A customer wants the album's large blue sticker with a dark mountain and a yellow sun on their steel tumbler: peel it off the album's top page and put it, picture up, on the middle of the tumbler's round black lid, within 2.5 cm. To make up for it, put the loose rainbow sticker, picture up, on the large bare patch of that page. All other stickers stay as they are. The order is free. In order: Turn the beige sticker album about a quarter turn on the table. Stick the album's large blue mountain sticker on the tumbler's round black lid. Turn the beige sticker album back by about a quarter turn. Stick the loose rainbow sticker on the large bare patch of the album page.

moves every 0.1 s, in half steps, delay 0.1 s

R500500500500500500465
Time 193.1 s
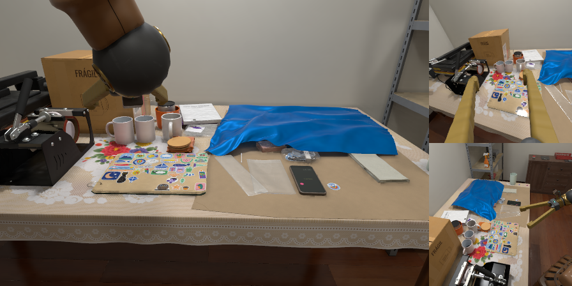C524 R450542410468540586594502534140

R493506505496494499500
R483516513492486498500
R475526522487478495500
R468532526483472493500
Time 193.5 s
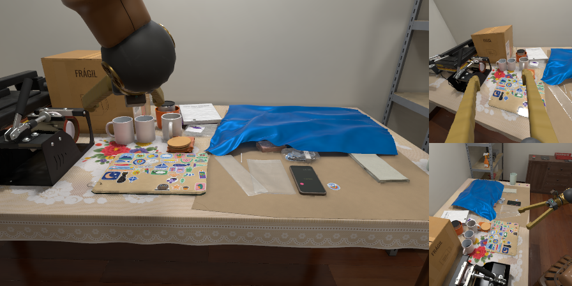C524 R447544412462544582591503540131

R464534528482470490500
R466536530482470488500
R466536528482470486500
R466536528480470486500
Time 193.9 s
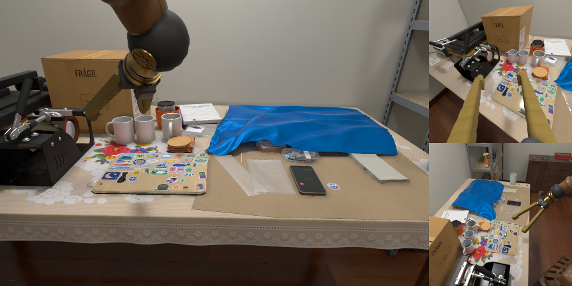C524 R440552419450557565580502559105

R466534528483472484500
R468534528485472483500
R468534526485472481500
R468534528486472479500
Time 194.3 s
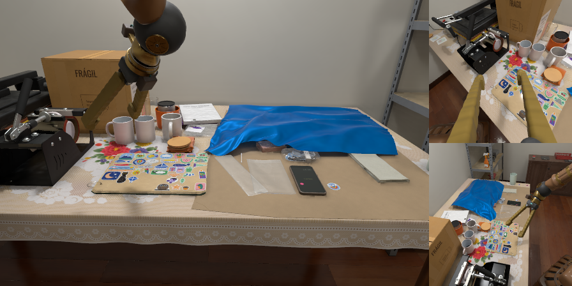C524 R432560425447571545566501575105

R468532528488474477500
R468534528489474475500
R468536526490474476500
R468538526490476476500
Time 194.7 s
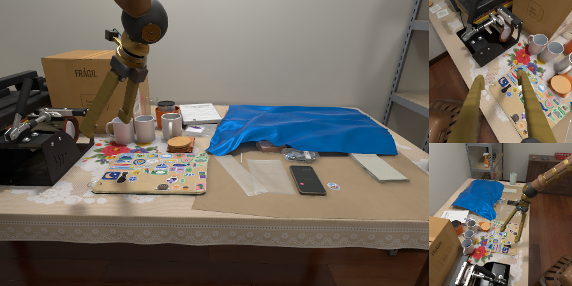C524 R425568431453584527549499587105

R469538524491476474500
R471540523493476474500
R471544521493478474500
R472546517493478472500
